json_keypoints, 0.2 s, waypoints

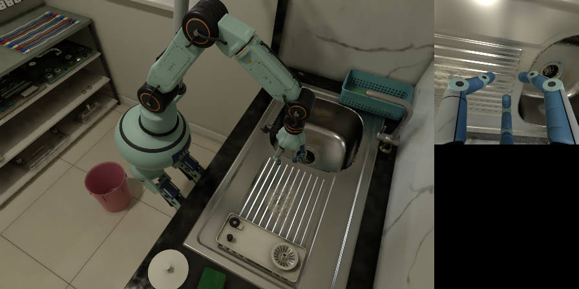R 466 32 904, 0 0 -100, 36 93 1, 48, tips 0 -32 147, 27 16 147, -28 16 147. Base. Camera 548 -624 1714, -31 56 -77, 88 47 -1
{"arm": {"points": [466.0, 31.5, 1023.9, 454.0, 0.4, 903.7, 478.4, 63.8, 904.1], "thumb": [0.0, -32.0, 146.9], "index": [27.4, 16.0, 146.5], "middle": [-28.0, 15.9, 146.6]}, "base": [0.0, 0.0, 0.000]}

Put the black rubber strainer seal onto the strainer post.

{"arm": {"points": [455.5, -18.3, 1022.7, 444.5, -50.8, 902.8, 466.7, 13.4, 902.6], "index": [27.5, 16.1, 146.5], "middle": [-28.1, 15.9, 146.6]}, "base": [0.0, 0.2, 0.000]}
